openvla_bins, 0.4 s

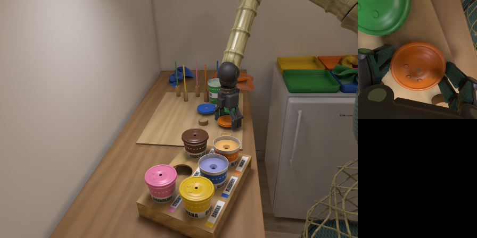R 218 13 1190, 8 87 49, 53 38 -76, 98. Camera 1438, -8 -87 -49

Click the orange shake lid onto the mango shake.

128 125 126 128 128 128 189
